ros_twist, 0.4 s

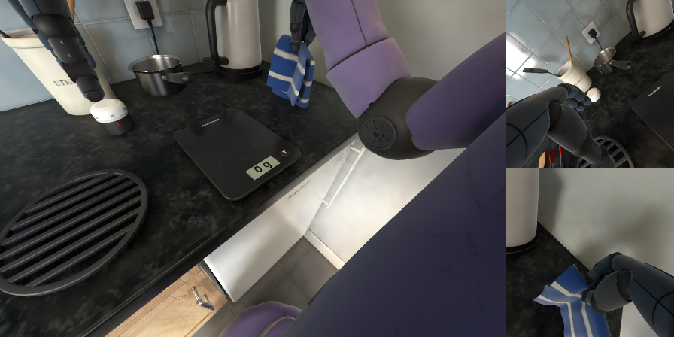R 501 -431 134, 8 1 -100, 14 -99 0, 0, tips 18 37 104, 26 49 106, 7 49 106. L 475 -43 177, 0 0 -100, -100 0 0, 83, tips 17 11 104, 26 -92 107, 7 -92 107. Head -40 48. Camera 205 -51 248, 51 -43 -74, -64 -77 0

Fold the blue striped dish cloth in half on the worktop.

right_twist: {linear: {x: -0.001, y: 0.090, z: 0.021}, angular: {x: 0.01, y: -0.04, z: 0.00}}
right_gripper: {position: 0.000}
right_thumb: {thumb_x: 0.000, thumb_y: 0.000, thumb_z: 0.000}
right_index: {index_x: 0.000, index_y: 0.000, index_z: 0.000}
right_middle: {middle_x: 0.000, middle_y: 0.000, middle_z: 0.000}
left_twist: {linear: {x: 0.000, y: -0.001, z: 0.000}, angular: {x: 0.00, y: 0.00, z: 0.00}}
left_gripper: {position: 0.083}
left_thumb: {thumb_x: 0.000, thumb_y: 0.000, thumb_z: 0.000}
left_index: {index_x: 0.000, index_y: 0.000, index_z: 0.000}
left_middle: {middle_x: 0.000, middle_y: 0.000, middle_z: 0.000}
head: {pan: 0.00, tilt: 0.00}
